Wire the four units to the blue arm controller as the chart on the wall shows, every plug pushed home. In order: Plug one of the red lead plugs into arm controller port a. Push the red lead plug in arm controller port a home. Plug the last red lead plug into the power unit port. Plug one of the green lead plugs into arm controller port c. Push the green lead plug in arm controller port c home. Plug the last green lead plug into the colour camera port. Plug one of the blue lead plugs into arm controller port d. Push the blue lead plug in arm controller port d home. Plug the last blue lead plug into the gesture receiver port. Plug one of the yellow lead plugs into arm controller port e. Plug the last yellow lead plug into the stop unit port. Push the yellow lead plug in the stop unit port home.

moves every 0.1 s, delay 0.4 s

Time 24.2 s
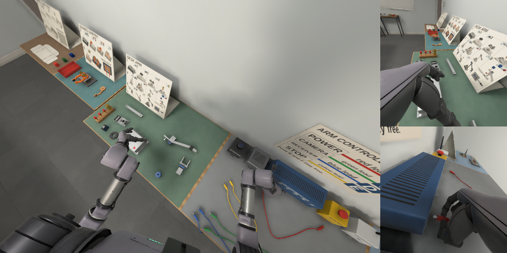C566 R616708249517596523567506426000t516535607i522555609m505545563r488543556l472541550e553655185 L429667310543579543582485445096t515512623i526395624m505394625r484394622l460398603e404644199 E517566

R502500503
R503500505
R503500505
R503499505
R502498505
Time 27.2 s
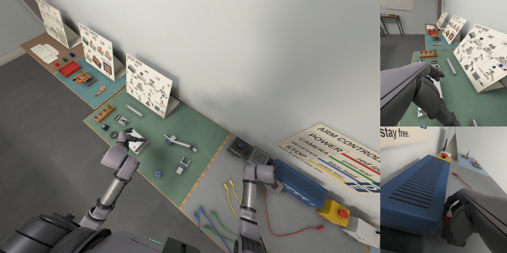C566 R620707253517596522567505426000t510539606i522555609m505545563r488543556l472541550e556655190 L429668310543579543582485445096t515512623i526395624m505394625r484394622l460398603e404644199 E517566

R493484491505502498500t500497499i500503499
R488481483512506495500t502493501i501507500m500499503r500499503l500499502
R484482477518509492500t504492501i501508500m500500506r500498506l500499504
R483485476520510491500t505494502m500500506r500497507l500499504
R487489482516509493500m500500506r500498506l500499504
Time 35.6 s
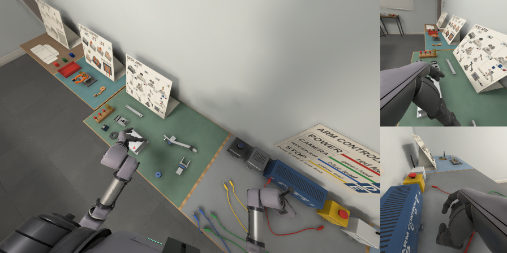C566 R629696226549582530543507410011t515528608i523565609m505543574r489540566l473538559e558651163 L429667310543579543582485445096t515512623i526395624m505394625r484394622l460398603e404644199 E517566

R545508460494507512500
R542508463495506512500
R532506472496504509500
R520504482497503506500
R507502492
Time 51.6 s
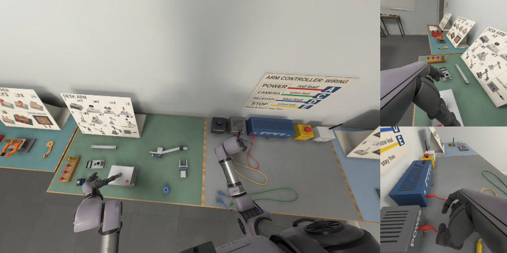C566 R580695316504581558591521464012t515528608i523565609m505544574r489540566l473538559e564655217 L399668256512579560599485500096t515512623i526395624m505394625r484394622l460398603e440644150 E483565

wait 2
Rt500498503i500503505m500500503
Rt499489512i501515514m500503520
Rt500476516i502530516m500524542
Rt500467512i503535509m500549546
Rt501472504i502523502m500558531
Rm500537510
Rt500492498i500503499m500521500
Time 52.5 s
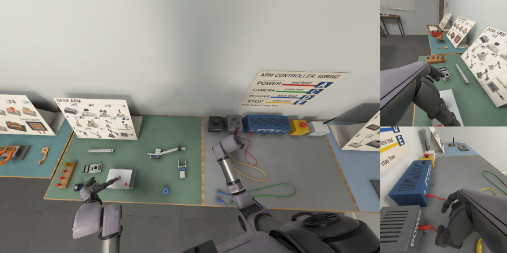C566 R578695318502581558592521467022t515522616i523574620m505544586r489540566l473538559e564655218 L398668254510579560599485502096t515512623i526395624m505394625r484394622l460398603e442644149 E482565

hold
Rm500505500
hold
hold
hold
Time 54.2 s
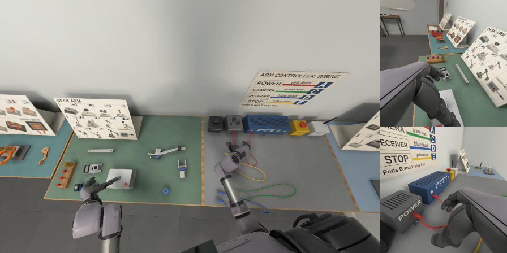C566 R576697307500582557599490514062t515510625i524585626m505588625r489540566l473538559e566652196 L398668254510579560599485502096t515512623i526395624m505394625r484394622l460398603e442645149 E482565

R497502480500474484500t500503500i499494500m500493500
R497502480500475485500t500504500i500496500m500495500
R497502480499475485500t500504499i500496499
R497502480499475485500t501517495i499491497m500493497r500500498l500500499
R497502482500476486500t500502500i500499500m500498500r500500501l500500501
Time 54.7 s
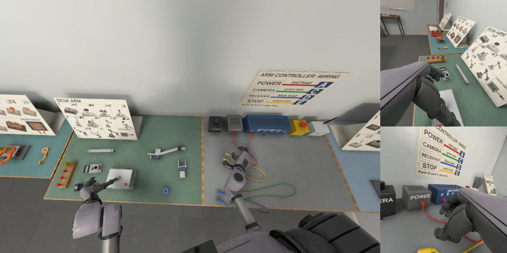C566 R574698296499583555574464556031t515524625i522569626m505571625r489540566l473538559e577644181 L398668254510579560599485502096t515512623i526395624m505394625r484394622l460398603e442644149 E482565

R498502483500477487500t500508498i500496499m500496499r500500499l500500499
R498501487500481489500t499492502i500504501m500502501r500500501l500500501
R498501490500486492500m500501501
R499500495500492496500m500502501r500500501
hold
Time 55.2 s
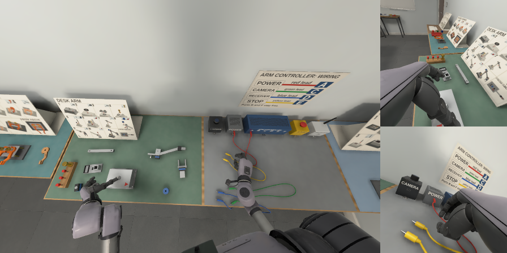C566 R572699285499584554530449581010t516536622i522561624m505563624r489540565l473538559e595634175 L398668254510579560599485502096t515512623i526395624m505394625r484394622l460398603e442644149 E482565

hold
hold
hold
hold
hold
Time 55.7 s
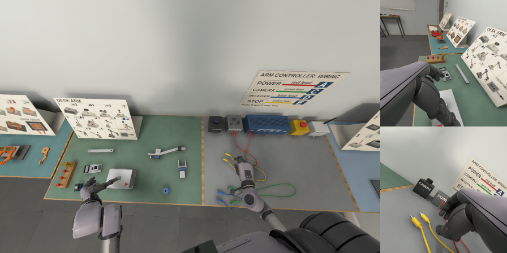C566 R572699280498585553506447585021t515529624i522564625m505564625r489540566l473538560e605629175 L398668254510579560599485502096t515512623i526395624m505394625r484394622l460398603e442644149 E482565

R500500501
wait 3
B497500502
B490500507
B478500514
R501500497 B466500521
R501500497 B455500528
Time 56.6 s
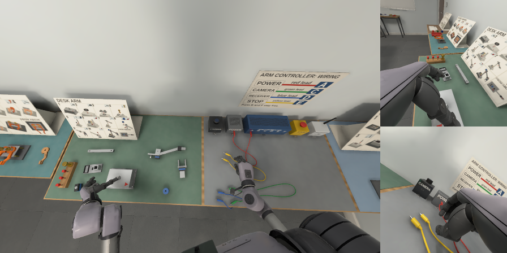C566 R572699281498585553506447585021t515529624i522564625m505565625r489540566l473538560e605629176 L398668254510579560599485502096t515512623i526395624m505394625r484394622l460398603e442645149 E482565

B446500533
B439499538
B434499541
B432499543
B433499542
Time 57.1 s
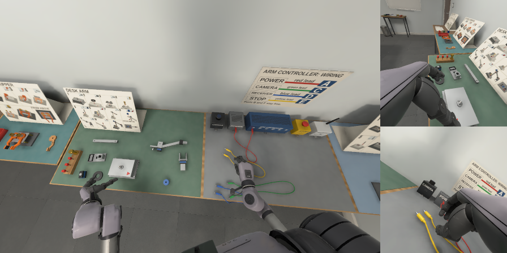C566 R572699281498585553506447585021t515529624i522564625m505565625r489540566l473538560e605629175 L398668254510579560599485502096t515512623i526395624m505394625r484394622l460398603e442645148 E482565

B436499541
B438499539
B444499536
B454500529
B463500523
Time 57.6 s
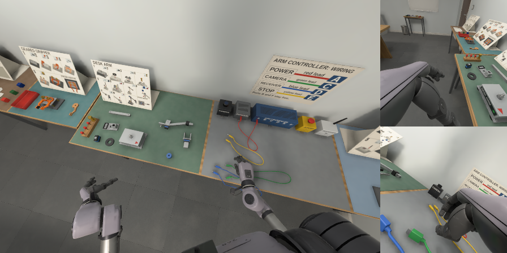C566 R572699280498585553506447585021t515529624i522564625m505565625r489540566l473538560e605629176 L398668254510579560599485502096t515512623i526395624m505394625r484394622l460398603e442644149 E482565

R499499503500500500500 B475500516
R500500501 B487500509
hold
hold
hold
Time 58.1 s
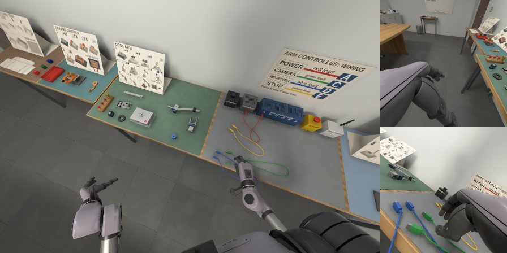C566 R572699280498585553506447585021t515529624i522564625m505565625r489540566l473538560e605629176 L398668254510579560599485502096t515512623i526395624m505394625r484394622l460398603e442644149 E482565

hold
hold
hold
R496503502497498500500
R492506504493497499500
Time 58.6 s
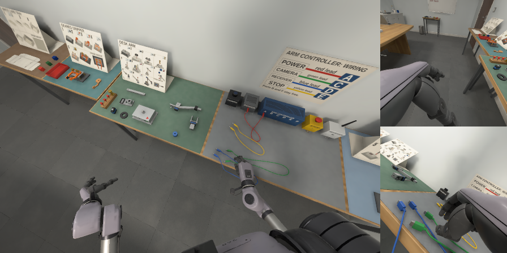C566 R572699281498585553506447585021t515529624i522564625m505565625r489540566l473538560e605629175 L398668254510579560599485502096t515512623i526395624m505394625r484394622l460398603e442645149 E482565

R488508507491495499500
R487510507489494499500
R487511507489494499500
R488513505492496500500
R493515503496498500500
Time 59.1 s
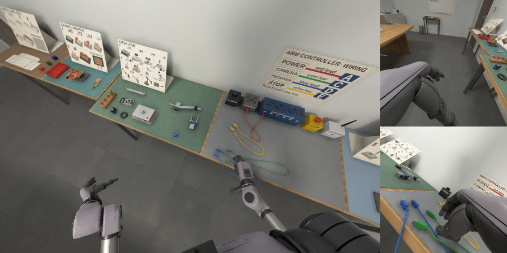C566 R570701281498587549504451587021t515529624i522564625m505565625r489540566l473538560e604630176 L398668254510579560599485502096t515512623i526395624m505394625r484394622l460398603e442644149 E482565

R499515501498499499500
R501512500
R500508500
hold
hold
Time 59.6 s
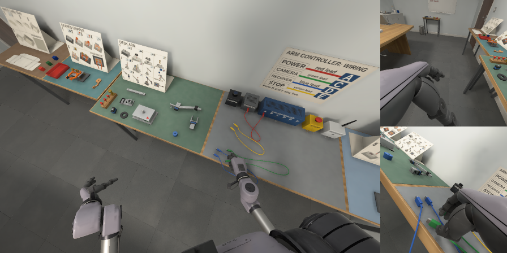C566 R564707284495594535496465594021t515529624i522564625m505565625r489540566l473538560e594636177 L398668254510579560599485502096t515512623i526395624m505394625r484394622l460398603e442645149 E482565

hold
Rt500501501i500499501m500497500
Rt500503501i500497501m500495500
Ri500496500
Rt500503501i499494500m500495500
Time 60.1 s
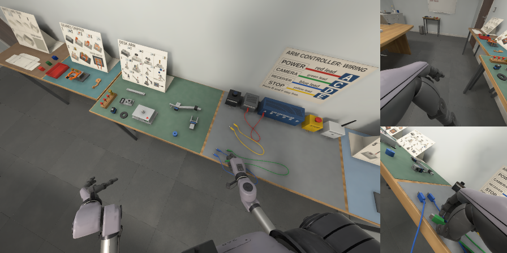C566 R564710284495594534495466594019t515530624i522564625m505565625r489540566l473538560e594637178 L398668254510579560599485502096t515512623i526395624m505394625r484394622l460398603e442644149 E482565

Rt500504500i499494500m500495500
Rt500504500i499495500m500495500
Rt500499500i500495500m500499500
Rt501507498i500495498m500497498r500500499l500500499
Rt502516494i499491496m500493496r500500497l500500497
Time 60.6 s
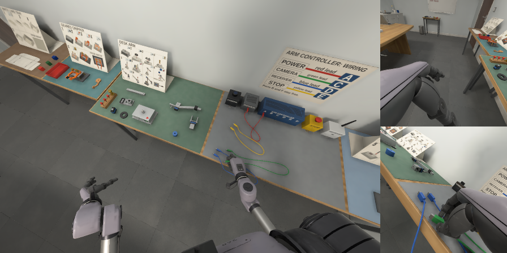C566 R564711284495594534495466594011t515534624i522561625m505560625r489540566l473538560e594637178 L398668254510579560599485502096t515512623i526395624m505394625r484394622l460398603e442644149 E482565

Rt503524490i499489494m500490494
R500499501r500500497
R500495500t502517494i499491497m500493497r500500497l500500498
R500490499t502514495i499491497m500494498l500500498
R500483499r500500497l500500498
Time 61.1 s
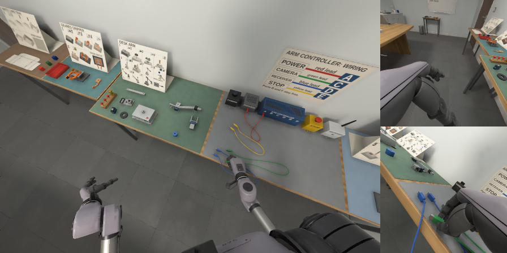C566 R564711284495594534495466594006t515536624i521557626m505556625r489540565l473538559e594637178 L398668254510579560599485502096t515512623i526395624m505394625r484394622l460398603e442644149 E482565

R500480500r500501497l500500498
R500484500t502516495m500493497l500501498
R500490500t502518493i499490496m500492496r500501497l500501498
R500495500t502515495i499491497m500494497l500501498
Rr500501498l500501498
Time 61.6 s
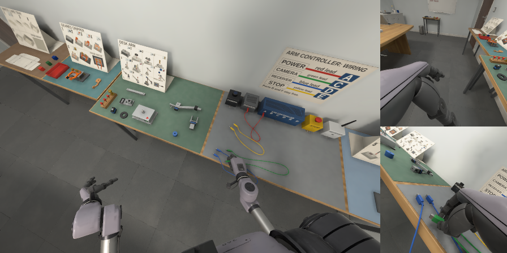C566 R564707284495594534495466594004t515537624i521557625m505556625r489540561l473538555e592636176 L398668254510579560599485502096t515512623i526395624m505394625r484394622l460398603e442644149 E482565

hold
Rr500502499l500501499
hold
hold
R499500500
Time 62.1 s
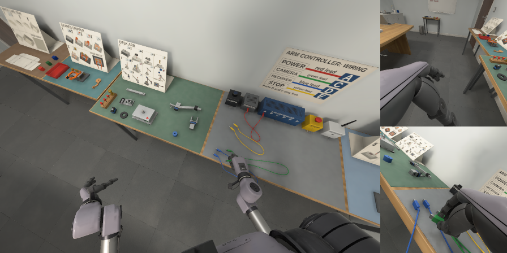C566 R564702284495594534495466594004t515537624i521557625m505556625r488542556l472539552e589636173 L398668254510579560599485502096t515512623i526395624m505394625r484394622l460398603e442644149 E482565

hold
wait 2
R501499503498503503500
R502498506495508506500t503523490i499487495m500490495r500499501
R503497510492513510500t504531485i499483493m500486493
R503496513489517514500t505535481i498481491m500484491
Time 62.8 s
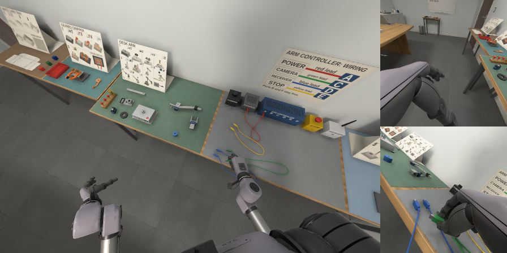C566 R564702284495594534495466594004t515537624i521557625m505556625r488543556l472540551e589636173 L398668254510579560599485502096t515512623i526395624m505394625r484394622l460398603e442645149 E482565

R504496515487519516500t506538478i498478490m500482489
R504496514487520516500t507540477i498477489m500481489r500501499
R504496514487521516500
R505496515487520515500m500480489
R505496515488520515500
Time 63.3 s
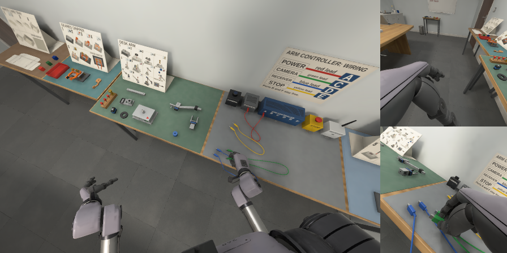C566 R565701287486596526516477596003t515538624i521557625m505555625r488542556l472540551e583639175 L398668254510579560599485502096t515512623i526395624m505394625r484394622l460398603e442644149 E482565

R506497515487520516500
R506498514487520516500
R506499514487520515500t507540476i498476489m500480488
R505500514487520516500
R505500514487520516500
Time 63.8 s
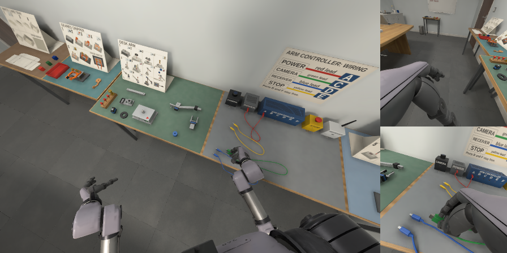C566 R566699294465593512552508585002t515539624i521557625m505555625r488543555l472540551e587645187 L398668254510579560599485502096t515512623i526395624m505394625r484394622l460398603e442644149 E482565

R505501513488520516500
R505502513488520515500
R505502513487520516500t506537480i498477490m500481490
R505502513488519516500t507541476i498475488m500480488
R505502512488519516500
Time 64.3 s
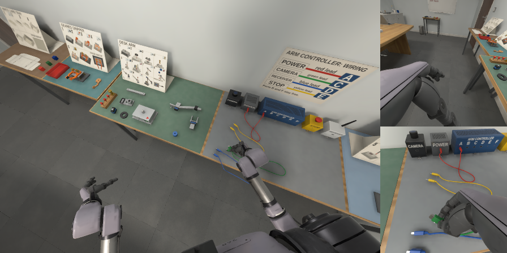C566 R568698301442581509570544556002t514539624i521557626m505555625r488543555l472540551e599646202 L398668254510579560599485502096t515512623i526395624m505394625r484394622l460398603e442644149 E482565

R504503511488519515500m500479488
R503502509490515512500
R502501506493510508500t506539478i498476489m500481489
R501500503497505504500t505532484i498480491m500484491l500501499
Rt505531486i498481492m500485492
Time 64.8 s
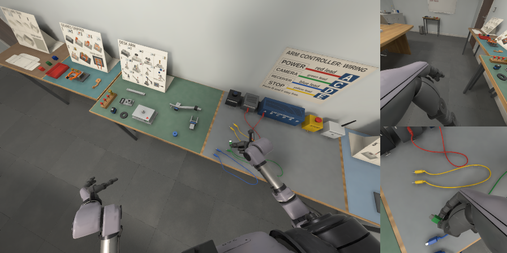C566 R570699308425564517566573517002t514539624i521556626m505555625r488543555l472540551e611642215 L398668254510579560599485502096t515512623i526395624m505394625r484394622l460398603e442644149 E482565

Rt505531485
hold
B501499499
B505495495
B512488488
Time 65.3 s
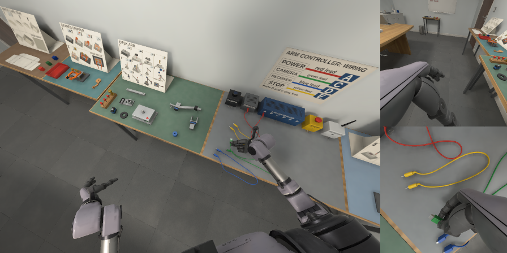C566 R570699311421556524557582498002t514538624i521556626m505555625r488543555l472541550e615639220 L398668254510579560599485502096t515512623i526395624m505394625r484394622l460398603e442644149 E482565

B520478479
R502499503 B527469470
B533461463
B538455458
B541451454
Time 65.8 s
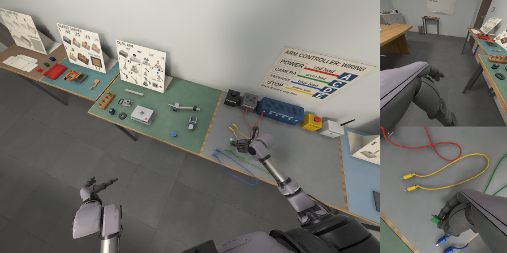C566 R570699311421556524557582498002t514538624i521556626m505555625r488543555l472541550e615639220 L398668253510579560599485502096t515512623i526395624m505394625r484394622l460398603e442644149 E482565

B543449452
B543449452
B541451453
B538455457
B533461463
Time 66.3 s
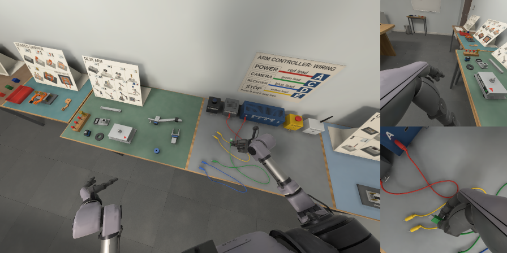C566 R570699311421556524557582499002t514538624i521556626m505555625r488543555l472541550e615639220 L398668254510579560599485502096t515512623i526395624m505394625r484394622l460398603e442645149 E482565

B528468470
B521476476
B513486485
hold
hold
